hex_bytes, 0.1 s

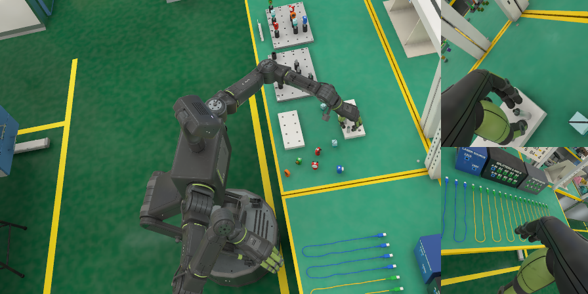R -127 1419 494, 0 100 0, 88 0 -48, 96, tips 15 -12 123, 21 106 124, 4 106 125, -13 107 122, -28 104 102. L 252 1693 1138, 0 100 0, -96 0 30, 25, tips 15 -27 124, 23 -67 125, 7 -67 125, -10 -40 66, -21 -39 60. Camera 1750, -16 83 54, 98 19 0

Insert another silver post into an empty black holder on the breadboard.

800800800800800800000800800800800800800800800800800800800800800800800800800800800800BC1800800800800800800800800800800800800800800800
